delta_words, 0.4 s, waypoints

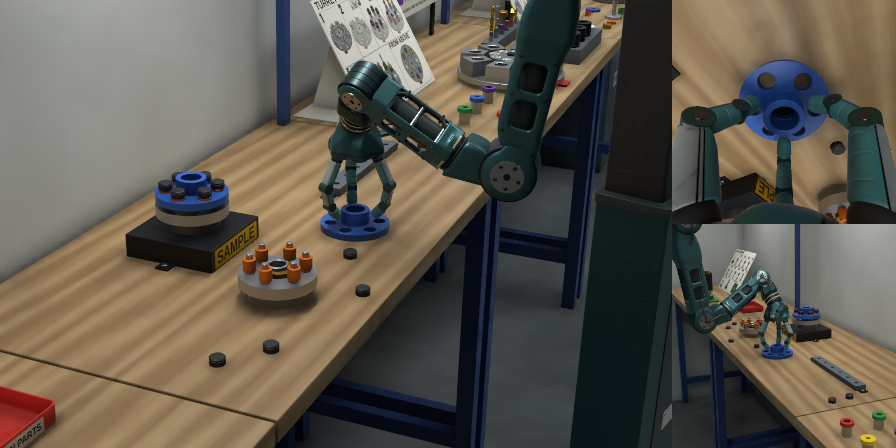R 40 719 1786, 0 100 0, 12 0 -99, 62, tips 0 -39 153, 34 19 153, -34 20 152. Base. Camera 760, 0 39 92, 100 -1 0

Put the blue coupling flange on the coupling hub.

R down 8 tipaway 0 close 14t500508500i492495500m506497500 B500500500
